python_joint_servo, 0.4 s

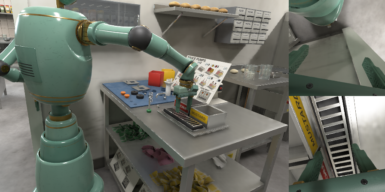R joints 89 106 -110 86 115 -75 -61, 226 -672 912, 0 0 -100, -87 49 0, 59. L joints -50 -6 7 125 25 -81 45, 70 262 711, 1 2 -100, -53 85 1, 110. Torso joints 368. Base. Camera -650 -974 1271, 81 49 -32, 53 -84 5
right.servo_j([1.560, 1.847, -1.925, 1.494, 2.011, -1.315, -1.067])
right.gripper.move(0.059)
left.servo_j([-0.878, -0.101, 0.124, 2.179, 0.435, -1.407, 0.791])
left.gripper.move(0.110)
torso.move(0.368)
base.move(0.000, 0.000, 0.000)

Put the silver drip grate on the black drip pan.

right.servo_j([1.568, 1.791, -1.701, 1.604, 2.063, -1.601, -0.836])
left.servo_j([-0.880, -0.101, 0.124, 2.182, 0.436, -1.408, 0.791])
